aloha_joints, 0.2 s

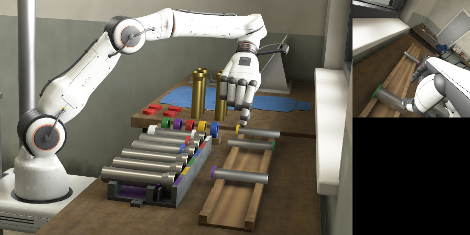R joints -37 35 58 -89 144 64, 593 246 108, -2 -4 -100, 0 -100 4, 34, tips 21 28 177, 21 105 178, 9 62 105, -14 57 93, -30 56 84. Torso joints 342. Camera 750 -1450 495, -20 95 -23, 97 22 5
[-0.646, 0.604, 1.010, -1.560, 2.516, 1.123, 0.25, 0.021, 0.028, 0.177, 0.021, 0.105, 0.178, 0.009, 0.062, 0.105, -0.014, 0.057, 0.093, -0.030, 0.056, 0.084, 0.342]

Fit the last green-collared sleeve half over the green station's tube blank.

[-0.650, 0.707, 0.891, -1.564, 2.522, 1.116, 0.25, 0.021, 0.028, 0.177, 0.021, 0.105, 0.178, 0.009, 0.062, 0.105, -0.014, 0.057, 0.093, -0.030, 0.056, 0.084, 0.342]
